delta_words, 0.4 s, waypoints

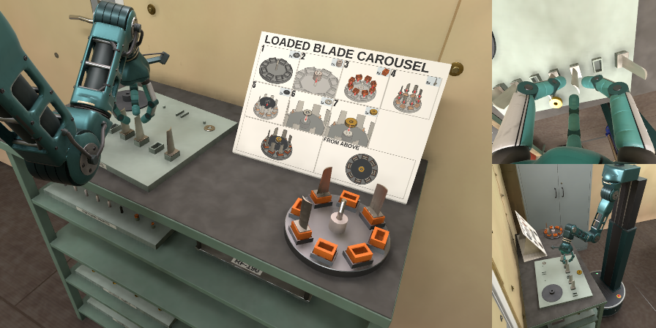R -246 425 758, 0 100 0, 19 0 -98, 30, tips 0 -24 153, 20 12 152, -20 11 153. Base. Camera 523, 2 59 80, 100 -4 0

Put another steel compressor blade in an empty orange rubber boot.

R down 4 away 1 tipaway 0 open 1t500500500i500500500m500500500 B500500500
